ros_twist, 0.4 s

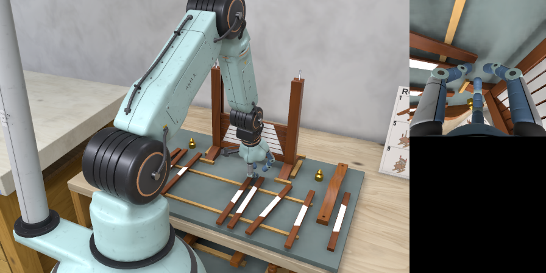R 537 -62 56, 36 -5 -93, 93 -2 36, 25, tips 0 -21 146, 17 10 146, -17 10 146. Base. Camera -459 -393 787, 77 40 -50, 45 -89 -3

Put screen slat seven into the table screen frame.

twist: {linear: {x: 0.000, y: 0.034, z: -0.025}, angular: {x: 0.02, y: 0.00, z: 0.00}}
gripper: {position: 0.025}
thumb: {thumb_x: 0.000, thumb_y: 0.000, thumb_z: 0.000}
index: {index_x: 0.000, index_y: 0.000, index_z: 0.000}
middle: {middle_x: 0.000, middle_y: 0.000, middle_z: 0.000}
cmd_vel: {linear: {x: 0.000, y: 0.000}, angular: {z: 0.000}}
